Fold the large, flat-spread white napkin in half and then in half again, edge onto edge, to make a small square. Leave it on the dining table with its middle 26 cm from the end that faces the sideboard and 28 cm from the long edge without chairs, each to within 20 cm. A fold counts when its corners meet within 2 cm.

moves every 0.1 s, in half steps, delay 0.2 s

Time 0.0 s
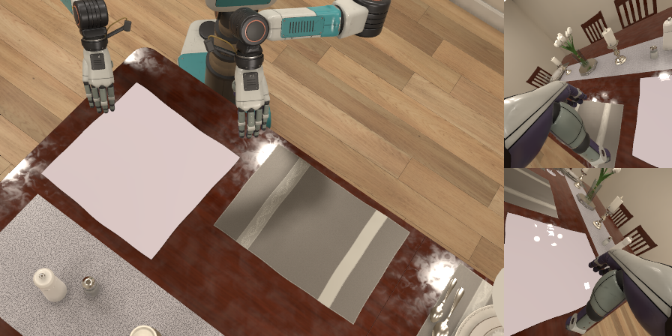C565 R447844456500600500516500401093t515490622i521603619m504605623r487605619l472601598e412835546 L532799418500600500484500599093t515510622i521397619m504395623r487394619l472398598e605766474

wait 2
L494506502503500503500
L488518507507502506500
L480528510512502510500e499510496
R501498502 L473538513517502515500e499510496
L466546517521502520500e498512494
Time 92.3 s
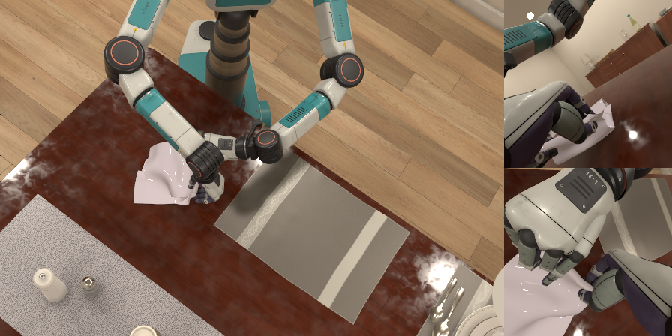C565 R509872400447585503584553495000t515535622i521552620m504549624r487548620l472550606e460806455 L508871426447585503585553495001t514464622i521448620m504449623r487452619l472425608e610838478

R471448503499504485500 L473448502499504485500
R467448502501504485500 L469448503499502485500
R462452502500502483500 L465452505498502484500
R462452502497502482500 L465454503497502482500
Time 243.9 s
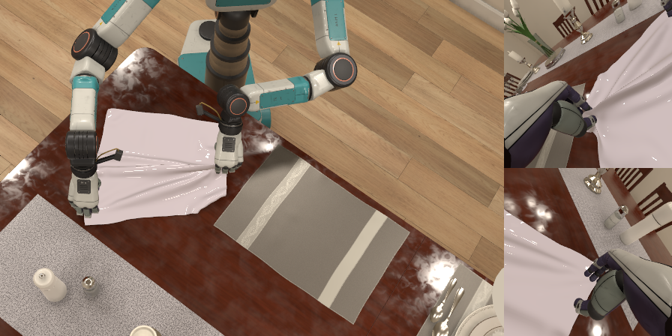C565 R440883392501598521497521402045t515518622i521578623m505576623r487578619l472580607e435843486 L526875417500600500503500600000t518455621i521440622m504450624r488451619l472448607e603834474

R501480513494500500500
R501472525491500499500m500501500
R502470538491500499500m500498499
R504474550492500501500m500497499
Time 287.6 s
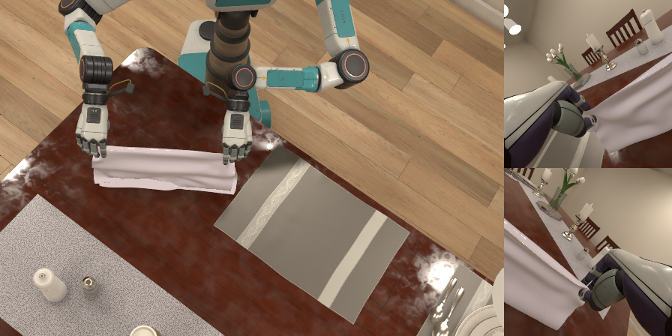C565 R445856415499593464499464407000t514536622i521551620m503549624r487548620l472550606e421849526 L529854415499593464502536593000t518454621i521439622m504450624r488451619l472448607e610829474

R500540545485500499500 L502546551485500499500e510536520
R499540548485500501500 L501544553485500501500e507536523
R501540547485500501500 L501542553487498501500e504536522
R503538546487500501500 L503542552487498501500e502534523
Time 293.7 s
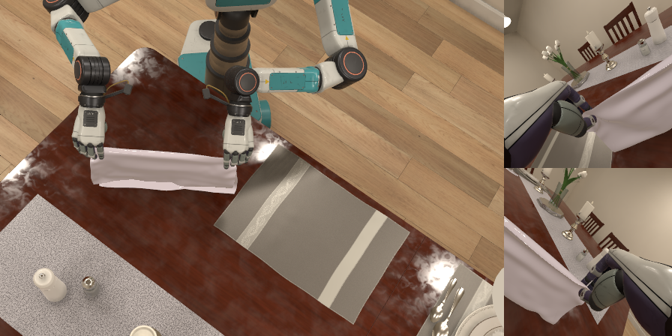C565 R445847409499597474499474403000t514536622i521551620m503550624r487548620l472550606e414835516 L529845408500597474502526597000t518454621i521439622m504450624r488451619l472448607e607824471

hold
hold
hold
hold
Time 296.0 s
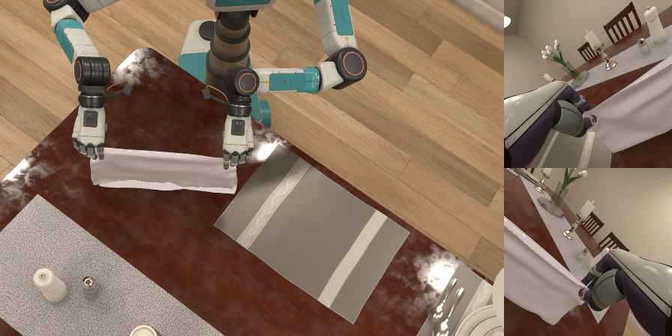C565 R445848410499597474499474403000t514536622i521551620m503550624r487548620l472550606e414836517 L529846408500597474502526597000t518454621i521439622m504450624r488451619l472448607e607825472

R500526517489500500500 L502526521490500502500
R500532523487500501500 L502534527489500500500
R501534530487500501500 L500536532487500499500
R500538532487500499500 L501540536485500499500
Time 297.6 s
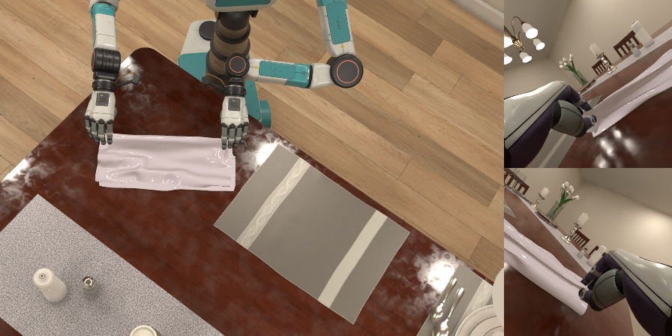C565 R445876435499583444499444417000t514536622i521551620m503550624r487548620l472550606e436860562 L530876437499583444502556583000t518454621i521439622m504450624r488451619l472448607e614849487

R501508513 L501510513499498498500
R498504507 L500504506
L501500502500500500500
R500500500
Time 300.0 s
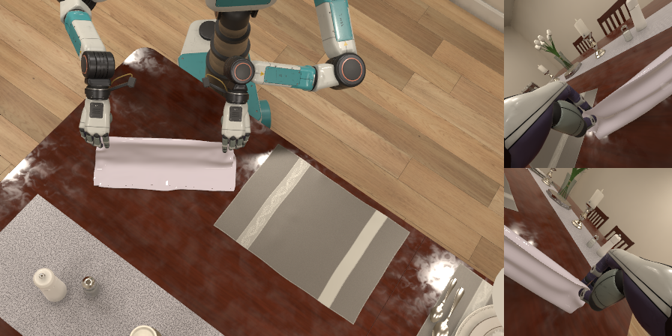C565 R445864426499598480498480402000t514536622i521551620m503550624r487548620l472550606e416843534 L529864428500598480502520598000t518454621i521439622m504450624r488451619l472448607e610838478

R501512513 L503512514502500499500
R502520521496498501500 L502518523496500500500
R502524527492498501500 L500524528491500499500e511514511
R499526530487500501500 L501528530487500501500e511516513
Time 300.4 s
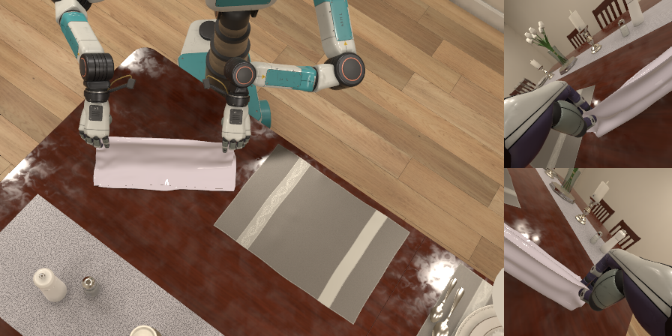C565 R445864426500599486498486401000t514536622i521551620m503550624r487548620l472550606e414840531 L530864428499599487502513599000t518454621i521439622m504450624r488451619l472448607e610838478

R499526530483500500500 L501526530483500500500
R500524528477500500500 L500524528478500500500
R499522526475500501500 L500522523475500501500
R500518522474500499500 L501518519473500502500
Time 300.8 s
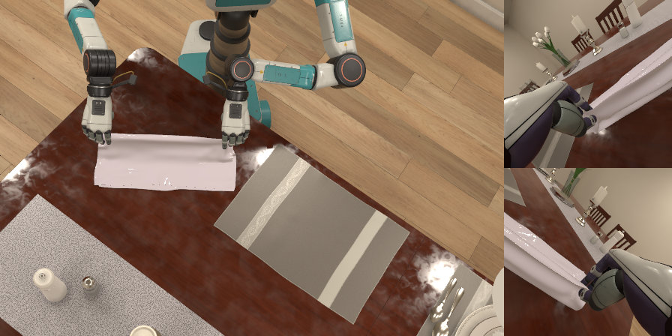C565 R445870432500597477499477403000t514536622i521551620m503550624r487548620l472550606e419848542 L530870435500597477502523597000t518454621i521439622m504450624r488451619l472448607e612842481

R500512517472500500500 L502514516474500499500
R500508511477500500500 L501508513477500500500
R498506507481500501500 L499504509481500501500e501506504
L500502504489500500500
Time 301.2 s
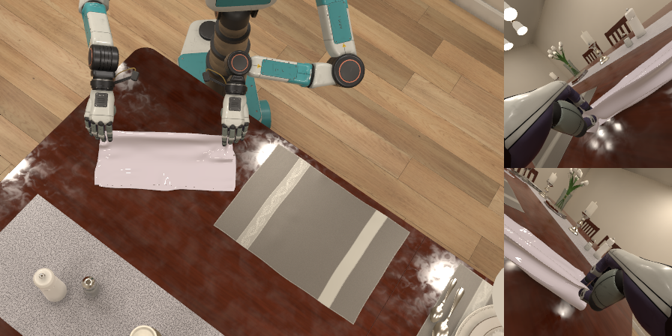C565 R445874436499591458499458409000t514536622i521551620m503550624r487548620l472550606e429856557 L530874438499591458502542591000t518454621i521439622m504450624r488451619l472448607e614847485

L500500500
R500498500
hold
hold
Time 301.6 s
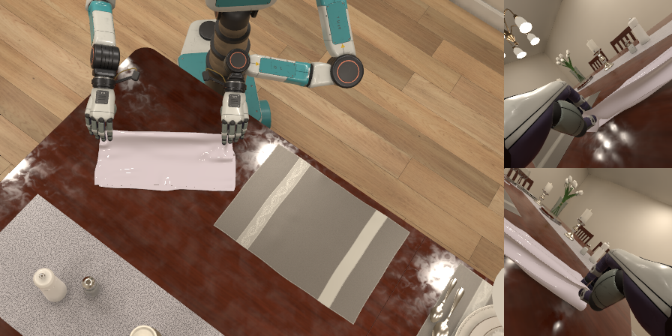C565 R445875436499587450499450413000t514536622i521551620m503550624r487548620l472550606e433858561 L530875439499587450502550586000t518454621i521439622m504450624r488451619l472448607e614848486

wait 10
Rt500502499
Rt499494500
Rt499494500
Rt498494500
Rt498494500
Rt499496500
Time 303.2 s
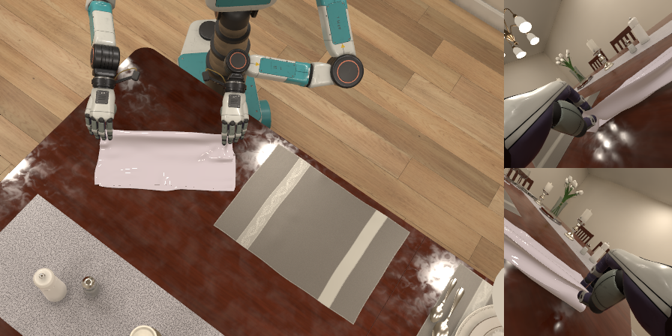C565 R445875436499587450499450413001t514531622i521548619m504546622r487548620l472550606e433858561 L530875439499587450502550587000t518454621i521439622m504450624r488451619l472448607e614848486

hold
hold
hold
hold
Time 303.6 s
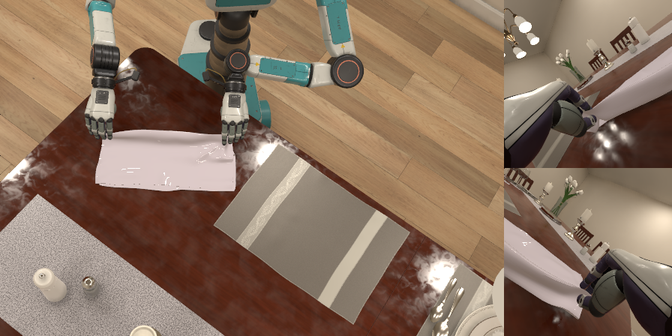C565 R445875436499587450499450413005t512526622i521547619m504544622r487548620l472550606e433858561 L530875439499587450502550587000t518454621i521439622m504450624r488451619l472448607e614848486

hold
hold
hold
hold
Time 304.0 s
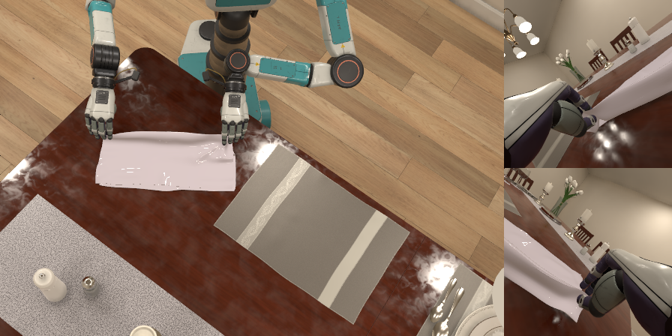C565 R445875437499587450499450413005t512525622i521547619m504544622r487548620l472550606e433858561 L530875439499587450502550587000t518454621i521439622m504450624r488451619l472448607e614848486

R501484497
R502470493
R505468485501492502500e463470476
R510472477504482505500e443450462
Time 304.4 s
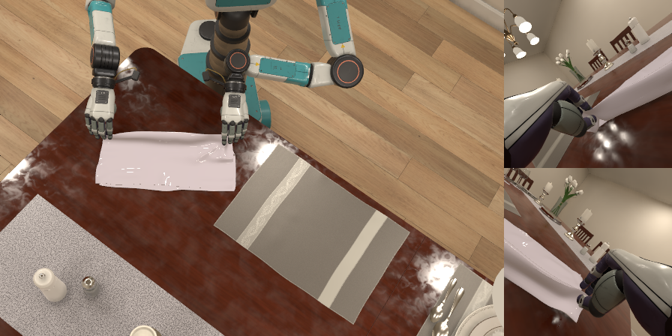C565 R445873436499587450499450413005t512525622i521547619m504544622r487548620l472550606e432858561 L530875439499587450502550587000t518454621i521439622m504450624r488451619l472448607e614848486

R524474467509474507500
R541476463509472507500
R561478464510468509500
R579484465510466509500 L501498502
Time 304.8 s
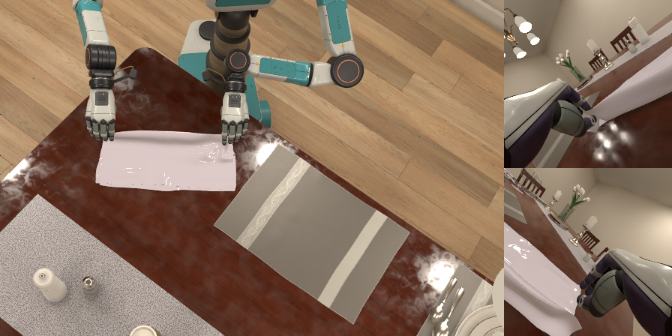C565 R448867431502589454512454412005t512525622i521547619m504544622r487548620l472550606e422849552 L530875439499587450502550587000t518454621i521439622m504450624r488451619l472448607e614848486

R590490467510466509500
R595496470509468507500
R596500476509470507500e496466405
R591504480509472507500e518512420
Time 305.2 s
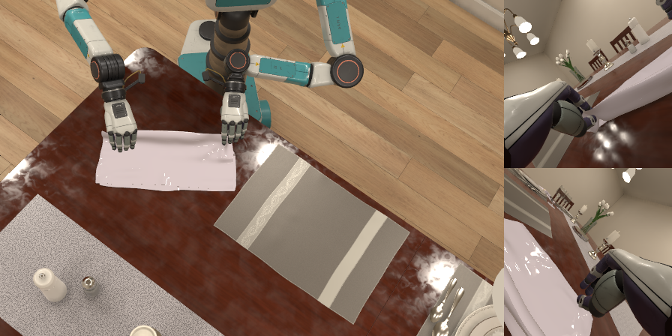C565 R465864423506592462536462415005t512525622i521547619m504544622r487548620l472550606e412836533 L530875439499587450502550587000t518454621i521439622m504450624r488451619l472448607e614848486

R593506481508470505500e541546422
R600510481508468505500
R604512481509468507500
R605512483509466507500
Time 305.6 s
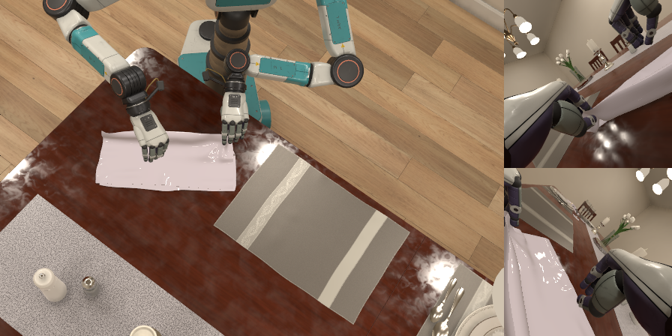C565 R483865419508595469554470421005t512525622i521547619m504544622r487548620l472550606e415836514 L530875439499587450502550587000t518454621i521439622m504450624r488451619l472448607e614848486

R600516487509464507500
R592518488510466509500
R582520490510466509500
R572522492509466507500
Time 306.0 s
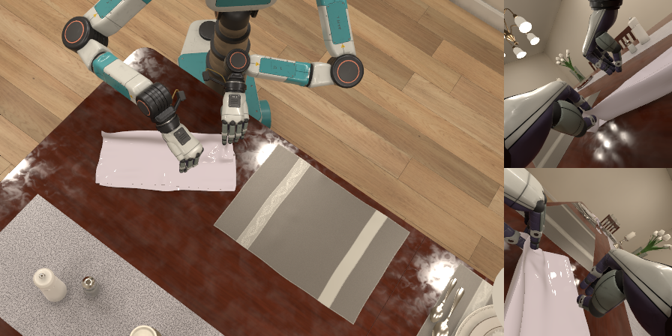C565 R508869415508598480576481438005t512525622i521547619m504544622r487548620l472550606e429845496 L530875439499587450502550587000t518454621i521439622m504450624r488451619l472448607e614848486

R560526494509466507500
R550528496510466509500
R537528496510468509500
R527528498509472507500
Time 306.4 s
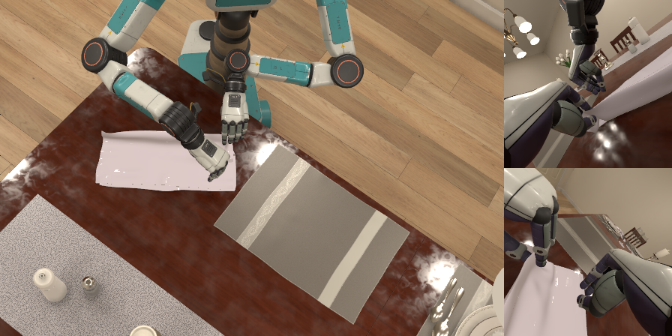C565 R524874414505599489591491460005t512525622i521547619m504544622r487548620l472550606e443848482 L530875439499587450502550587000t518454621i521439622m504450624r488451619l472448607e614848486

R517526500507476506500
R510522498504480505500
R504518499504486505500
R502512499503490503500
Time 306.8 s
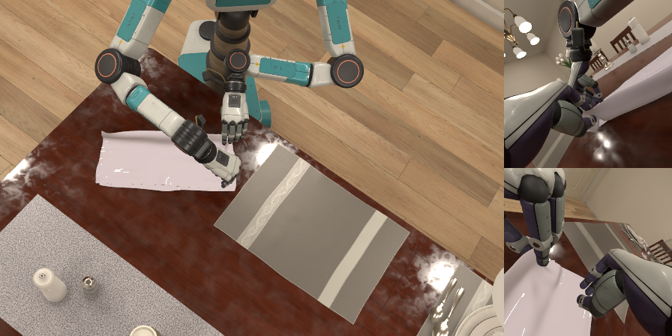C565 R530881413501600497598499481005t512525622i521547619m504544622r487548620l472550606e452848476 L530875439499587450502550587000t518454621i521439622m504450624r488451619l472448607e614848486

R501510502503492501500
R501508502503494501500
L501498502
R500506500
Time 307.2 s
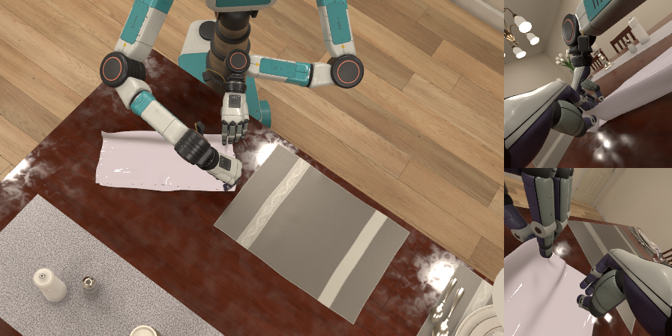C565 R531884413499600500599501489005t512525622i521547619m504544622r487548620l472550606e455847474 L530875439499587450502550587000t518454621i521439622m504450624r488451619l472448607e614848486

L501500497
R501506502
R501504502500500500500
hold
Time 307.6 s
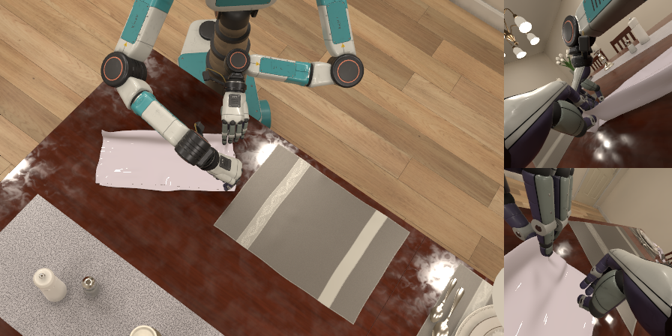C565 R531884413498600500600502491005t512526622i521547619m504544622r487548620l472550606e456847473 L530875439499587450502550587000t518454621i521439622m504450624r488451619l472448607e614848486

hold
hold
hold
hold
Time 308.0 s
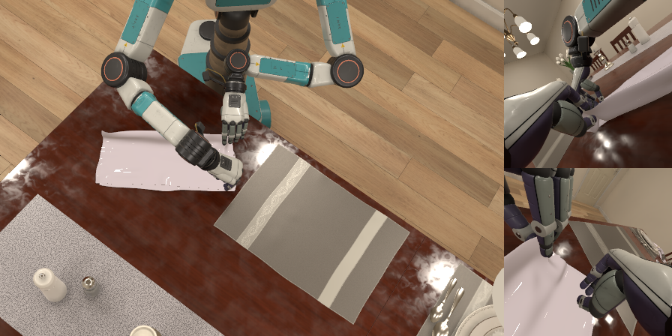C565 R531884413498600500600502492006t512525622i521547619m504544622r487548620l472550606e456847473 L530875439499587450502550587000t518454621i521439622m504450624r488451619l472448607e614848486

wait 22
L501502502498500501500t498494497i499502499
L499504503496500500500t498496499i500501500m500504498
L498508507494500500500t498498499i500501500
L500512511492500501500t498499499i500501500
L502514512492500501500
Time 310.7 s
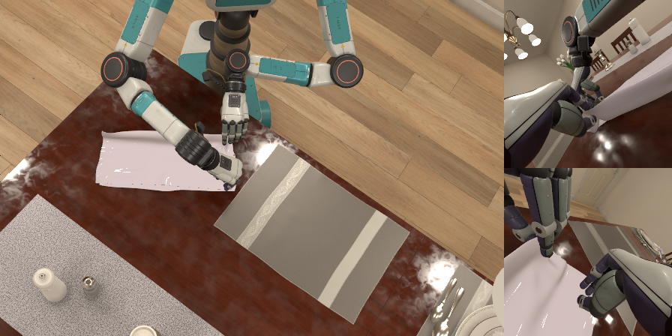C565 R531884413498600500600502492006t512525622i521547619m504544622r487548620l472550606e456847473 L530875439499585448502552585000t518454621i521439622m503450624r488451619l472448607e614848486

L501514513491500499500t498499500
L499514515493500498500t498500500i500499500m501503499
L500510517494500500500
L500508517
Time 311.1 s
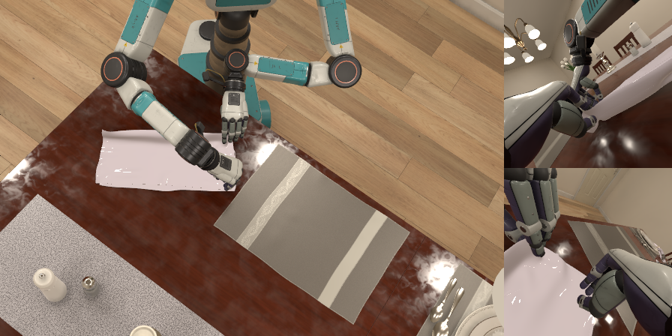C565 R531884413498600500600502492006t512525622i521547619m504544622r487548620l472550606e456847473 L530878442499582443502557582000t518455621i521439622m503451624r488451619l472448607e614851488

L500508517496500501500t497500500
L499506515496500500500e499502503
L501504515496500500500m500502498e498500501
L500500511
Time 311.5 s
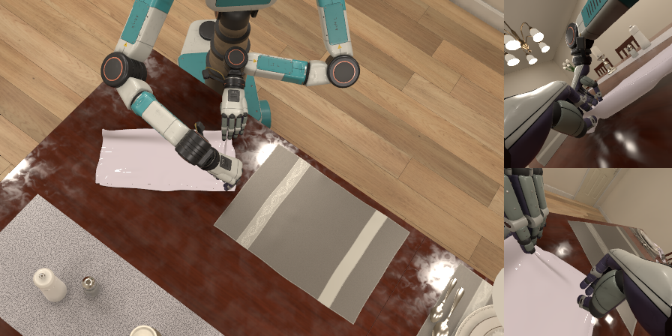C565 R531884413498600500600502492006t512525622i521547619m504544622r487548620l472550606e456847473 L530880446499580440501560580000t518455621i521438623m504451624r488451619l472448607e614853490

L501500508
hold
hold
hold
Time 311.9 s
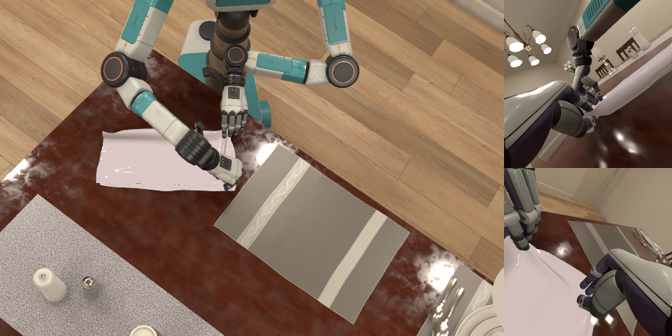C565 R531884413498600500600502492006t512525622i521547619m504544622r487548620l472550606e456847473 L530880447499579438501562579000t518455621i521437623m503450624r488451619l472448607e614853490

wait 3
Lt497501500m501502499r500499500
L500498500t497508501i500497500m500494500r499492501l498492501
L500494500t497519501i500491500m500482500r499477502l499483502
L498492501t498523500i500489500m500479500r500480500l500480501
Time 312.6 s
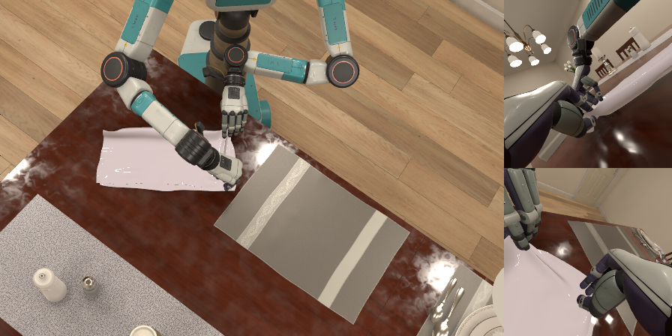C565 R531884413498600500600502492006t512525622i521547619m504544622r487548620l472550606e456847473 L530880447499579439501561579000t518455621i521437623m504450624r488450619l472448607e614853490

L500494504502500499500t499517500i500491500m500482499r501488499l501484500
L501494508504500500500r501493498l502491499
L501490515509500501500r500495499l501495499
L499486520513500499500
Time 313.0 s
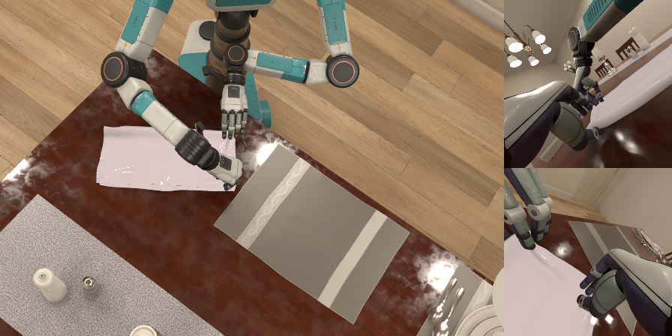C565 R531884413498600500600502492005t512525622i521547619m504544622r487548620l472550606e456847473 L530879448499579439502561579037t515478622i521426623m504427623r488429620l471426608e614853490

L499476520516500498500
L499472515519500499500
L501480508513500499500
hold
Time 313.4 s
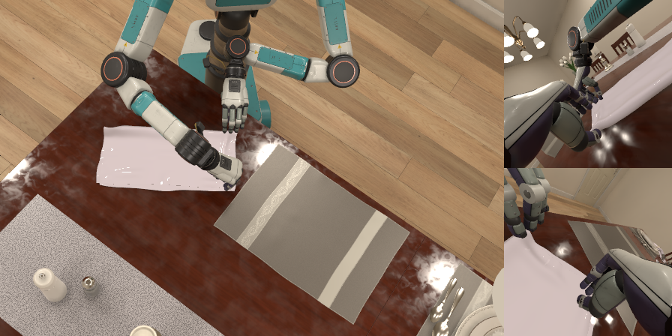C565 R531884413498600500600502492006t512525622i521547619m504544622r487548620l472550606e456847473 L530875452499586448502552585040t515480622i521425623m504425623r487424619l472423607e614853490

hold
hold
hold
hold
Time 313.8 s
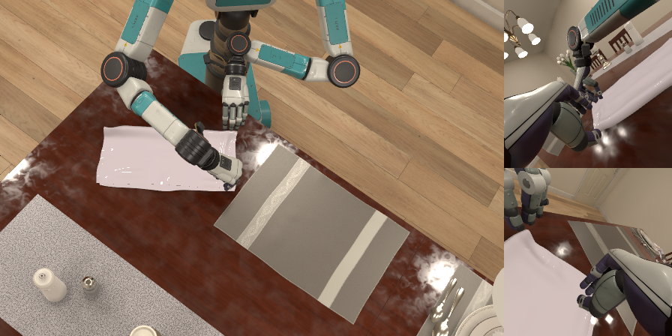C565 R531884413498600500600502492006t512525622i521547619m504544622r487548620l472550606e456847473 L530874453499587451502549587040t515480622i521425623m504425623r487424619l472423607e613852489

L499500498
Le500494494
hold
hold
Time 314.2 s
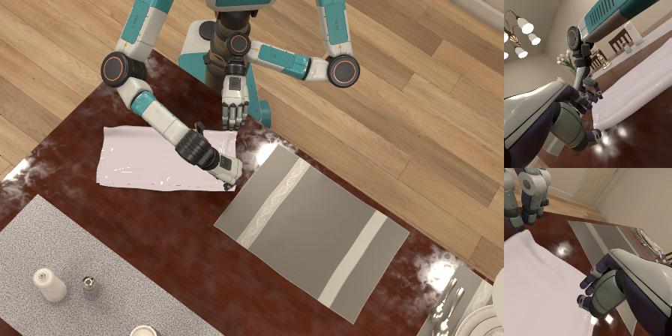C565 R531884413498600500600502492006t512525622i521547619m504544622r487548620l472550606e456847473 L530874453499587451502549587040t515480622i521425623m504425623r487424619l472423607e613852489

hold
R498494501t503514499i500511503m500510501r500508500l500505501 L499496503502506499500
R496480500t504513499i500514504m500514501r500511500l501509501 L498492501505514496500t500503500i500497500m500496500r500496500l500496499
R486462497499498498500t503505499i500515503m500515501r500513500l500514501 L494486500507522495500t500507500i500493500m500493500r500493500l500493499
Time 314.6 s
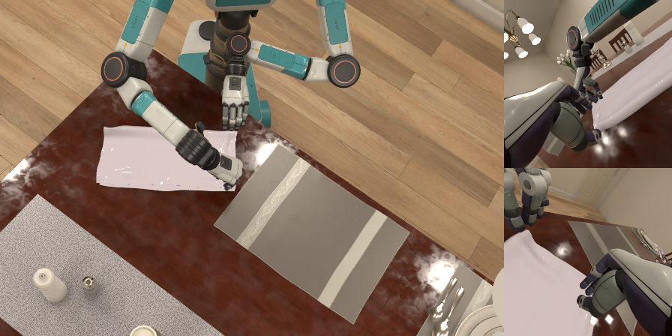C565 R531884413498600500600502492006t512525622i521547619m504545622r487548620l472550606e456847473 L530874453499588452502548587040t515480622i521425623m504425623r487424619l472423607e613852489

R473450497t500493500i500512501m500514500r501510500l500513501 L491482499506528493500
R458450497500498500500t499488500i500511500m500514500r501511500l499514501 L489484498508532493500r500496500
R447456495500498500500t500487500i500511500m500513500r500513500l500511500 L484484498508534493500e526456484
R437466497502496499500t500488500i500511500m500512500r500513500l501511499 L481484496507534491500
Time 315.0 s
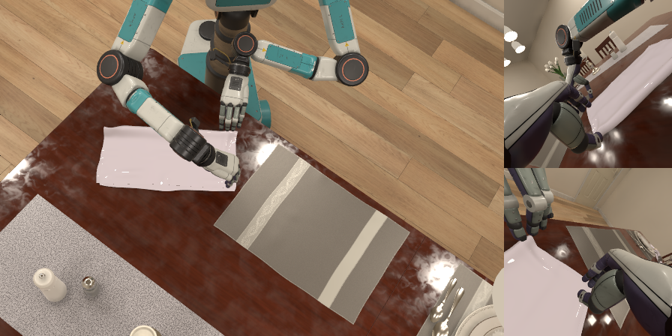C565 R527876413498600500600502493019t515531622i521566623m504564623r488563620l472566608e454844472 L528871453495590456521544588053t515486622i521418623m504418623r487418619l472417606e618847487

R432474496501496497500t500488500i500511500m500511500r500511500l501510498 L479486495509534490500
R429484495t500488500i500511500m500511500r500512499l501509498 L476490494510534492500
R428492496500498500500m500508500l500509498 L473490491510534492500
R426498496500496500500i500504500 L469492491510534492500
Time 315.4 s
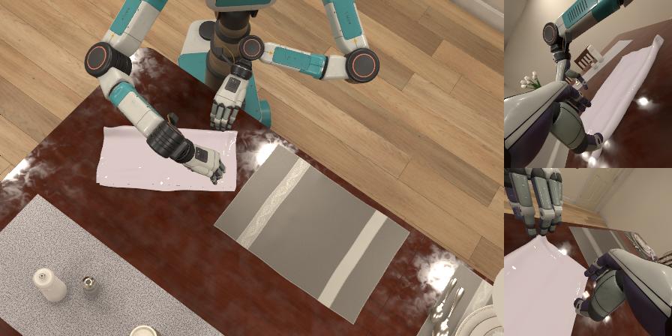C565 R512869411500600500600500495049t515516622i521580623m504580623r488579620l473581607e446840474 L524868452491593464546536581054t515487622i521418623m504418623r487417619l472416606e622838483

R426502498r500502500l499503499 L467492491508534493500e493452475
R432508502 L464494490508534493500
R441510503500498500500 L462496491510534492500
R454510503 L462498489510534492500
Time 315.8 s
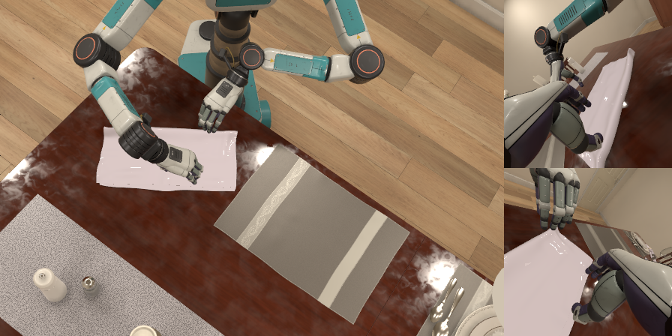C565 R496869411500600500600500497061t515510622i521586623m504586623r487586619l472587605e438837478 L516867450489596473568527568054t515487622i521418623m504418623r487417619l472416606e622828479

R468510501501498502500 L460500490509534490500
R484506502l500499500 L459502488509534490500
L457502489508536493500
R500498500500500500500l500501500 L457504489508534493500
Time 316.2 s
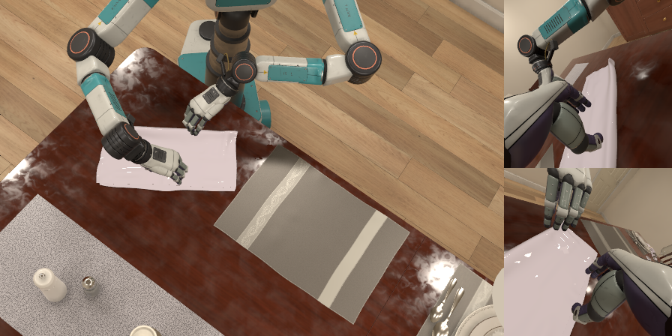C565 R487871411500600500600500499061t515509622i521586623m504586623r487587619l472587605e434836482 L507867448491598483585516549054t515487622i521418623m504418623r487417619l472416606e616818473

Rl500501500 L457506489510534492500
L455506489510534492500
L455508489507534491500
L458508492508532493500
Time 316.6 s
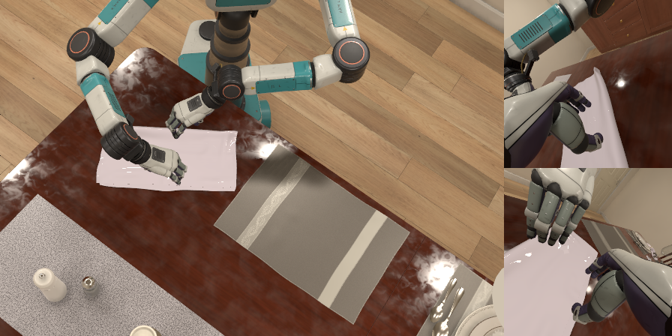C565 R487871411500600500600500499061t515509622i521586623m504586623r487587619l472588605e434836482 L498869446494600492596508526054t515487622i521418623m504418623r487417619l472416606e606809468

L463508493506528493500
L473506496504520494500
L482504498505514496500
L491502499502508499500
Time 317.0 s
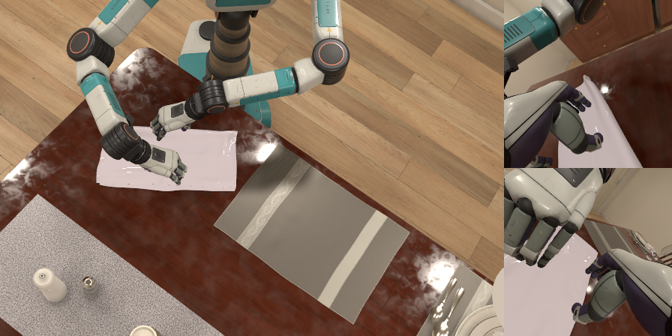C565 R487871411499600500600501499061t515509622i521586623m504586623r487587619l472587605e434836482 L489871444499600499600501503054t515487622i521418623m504418623r487417619l472416606e592809466

hold
hold
hold
hold
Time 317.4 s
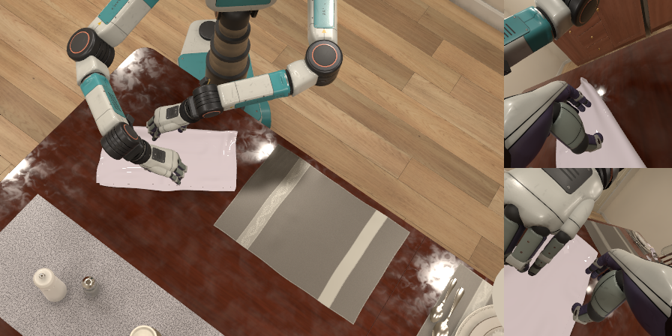C565 R487871411499600500600500499061t515509622i521586623m504586623r487587619l472587605e434836482 L487871444500600500600500498054t515487622i521418623m504418623r487417619l472416606e588811466

hold
R500500500 L501498502
R502500499 L502498499
hold
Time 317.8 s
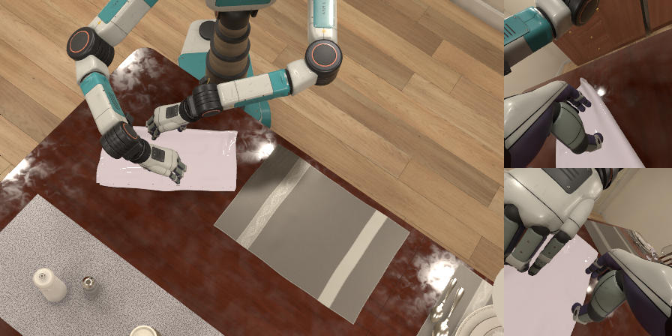C565 R487871412500600500600500498061t515509622i521586623m504586623r487587619l472587605e434836482 L487871444500600500600500498054t515487622i521418623m504418623r487417619l472416606e588811466

hold
hold
hold
R499508503t500498500i500502500m500502500r500501500l500501500 L501508504t500501500i500499500m500499500l500499500e501516502
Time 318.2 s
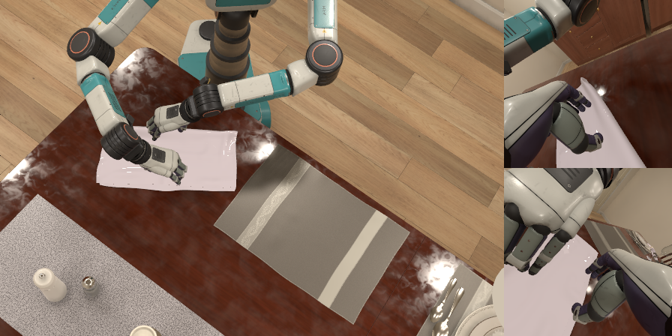C565 R487871411499600500600500499061t515509622i521586623m504586623r487587619l472587605e434836482 L488871444500600500600500499054t515487622i521418623m504418623r487417619l472416606e588811466

R497518503 L503518503e502530506
R496526501 L503526501e501538508
R496530501 L504532500e499544509
R499534503 L504534500e500546511
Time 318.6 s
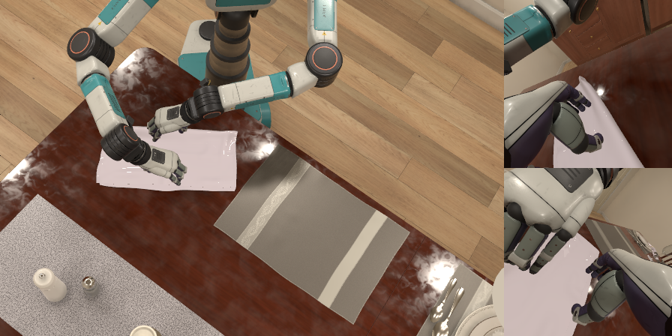C565 R486874411499600500600501499065t515508622i521588623m504587623r487587619l472588605e434837482 L488874444500600500600500499056t515488622i521417623m504417623r487417619l472415606e588815467

R498534501 L502532499e497536510
R498528501 L501528502e496522506
R501522502 L501522502
R501514502 L500514500
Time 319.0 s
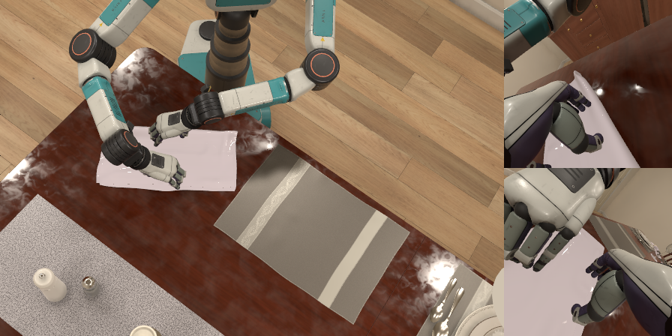C565 R486881412500600500600500498065t515508622i521588623m504588623r487588619l472588605e435839483 L489881444500600500600500499056t515488622i521417623m504417623r487417619l472415606e588824469

R500508500 L500510500
hold
R500502500
Lt501500500
